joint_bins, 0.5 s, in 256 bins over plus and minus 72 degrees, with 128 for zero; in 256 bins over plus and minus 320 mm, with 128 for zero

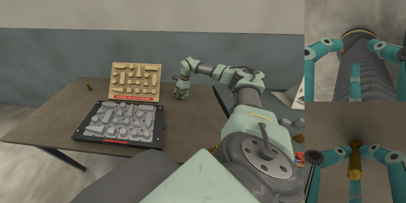R joints 87 72 -92 83 -122 102 -86, 460 -535 2, 0 0 -100, -42 -91 0, 12, tips 0 -15 146, 12 8 145, -11 6 145. L joints 100 77 -92 124 -123 116 -10, 364 379 86, 0 0 -100, 94 -33 0, 43, tips 0 30 146, 26 -15 146, -26 -15 146. Torso joints 323. Base. Camera 94 -46 493, 61 -40 -69, -55 -84 0

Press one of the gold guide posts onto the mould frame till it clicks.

144 122 128 145 122 149 141 0 128 130 127 126 126 127 130 127 126 128 128 128 128 128 127 128 77 128 128 128 128 128 128 128 128 128 129 128 128 128
